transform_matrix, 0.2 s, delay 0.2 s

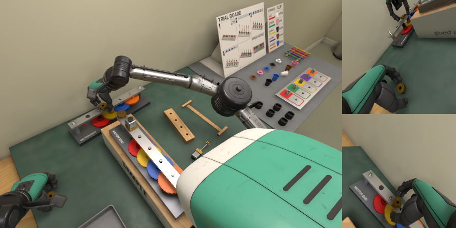R 715 47 91, 0 0 -100, 94 34 0, 46, tips 15 16 124, 24 77 125, 7 77 125, -10 41 65, -22 39 59. L 538 312 15, 0 0 -100, -92 39 0, 45, tips 15 -17 124, 24 -77 125, 7 -76 125, -10 -41 66, -21 -39 59. Base. Camera 201 189 621, 48 -46 -75, -62 -78 8
right matrix: -0.345 0.939 0.002 0.715 0.939 0.345 0.000 0.047 -0.001 0.002 -1.000 0.091; gripper: 0.046; thumb: 0.015 0.016 0.124; index: 0.024 0.077 0.125; middle: 0.007 0.077 0.125; ring: -0.010 0.041 0.065; little: -0.022 0.039 0.059
left matrix: -0.390 -0.921 -0.001 0.538 -0.921 0.390 0.001 0.312 -0.001 0.001 -1.000 0.015; gripper: 0.045; thumb: 0.015 -0.017 0.124; index: 0.024 -0.077 0.125; middle: 0.007 -0.076 0.125; ring: -0.010 -0.041 0.066; little: -0.021 -0.039 0.059
base: 0.000 0.000 0.000

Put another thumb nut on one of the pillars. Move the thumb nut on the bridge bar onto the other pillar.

right matrix: -0.344 0.939 0.002 0.715 0.939 0.344 0.001 0.047 0.000 0.002 -1.000 0.091; gripper: 0.036; thumb: 0.015 0.021 0.124; index: 0.024 0.072 0.125; middle: 0.007 0.072 0.125
left gripper: 0.035; thumb: 0.015 -0.022 0.124; index: 0.024 -0.073 0.125; middle: 0.007 -0.071 0.125; ring: -0.010 -0.040 0.066; little: -0.022 -0.039 0.059
